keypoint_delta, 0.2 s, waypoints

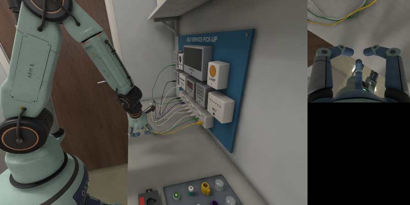R -100 434 595, 4 93 36, 9 35 -93, 27, tips 0 -22 132, 18 10 133, -18 11 133. Base. Camera 539, -4 42 91, 100 9 0

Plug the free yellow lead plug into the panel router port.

R489513501476499499484497509t500501500i500500500m500500500 B500500500
